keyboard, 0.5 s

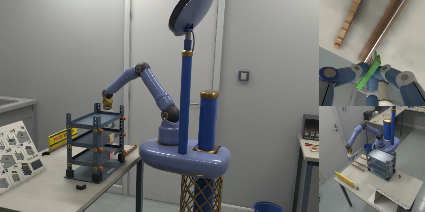R -333 629 2212, 0 100 0, -95 0 30, 2, tips 0 -14 145, 3 5 145, -7 5 144. Base. Camera 738, 1 20 98, 100 -3 0

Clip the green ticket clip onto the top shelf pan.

> d3 r111 w1 z29
